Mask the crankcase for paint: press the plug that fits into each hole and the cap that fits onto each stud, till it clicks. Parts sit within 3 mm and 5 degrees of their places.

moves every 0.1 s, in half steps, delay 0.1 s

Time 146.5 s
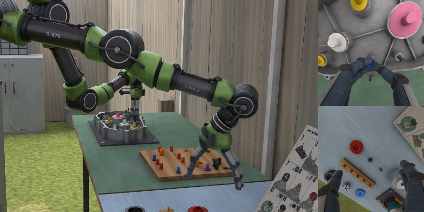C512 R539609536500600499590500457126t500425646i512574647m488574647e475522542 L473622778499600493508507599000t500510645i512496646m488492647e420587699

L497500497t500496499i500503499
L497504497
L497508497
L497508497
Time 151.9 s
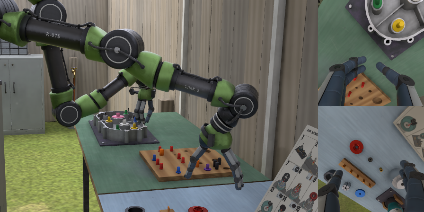C512 R539609536500600499590500457126t500425646i512574647m488574647e475522542 L486612713495600495555507583022t500520645i512481647m488481646e409596672

L526500368497528500500
L523502368497528500500
L524506366499530499500
L526508365499530499500
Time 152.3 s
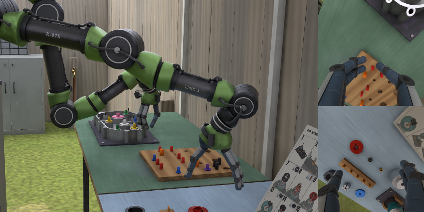C512 R539609536500600499590500457126t500425646i512574647m488574647e475522542 L491612691493600496568508573022t500520645i512481647m488481646e408596668

L527510369497528500500
L527514377497526500500
L523522390497524500500
L517532403497520500500
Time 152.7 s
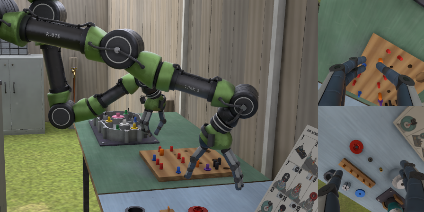C512 R539609536500600499590500457126t500425646i512574647m488574647e475522542 L496614670493600497579508561022t500520645i512481647m488481646e408596666

L510542428499516499500
L507550452499510499500
L503554476499506499500
L501550490
